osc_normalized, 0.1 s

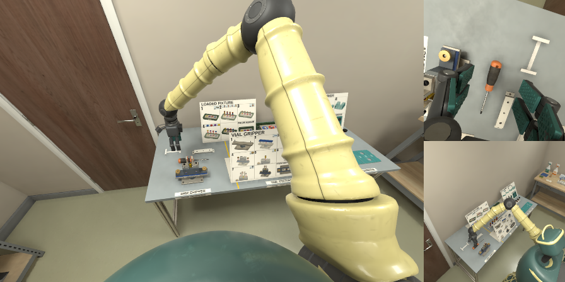R 752 35 182, 1 1 -100, 99 -13 1, 70. Camera 131 -21 751, 71 -18 -68, -24 -97 0

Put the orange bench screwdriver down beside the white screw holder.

done
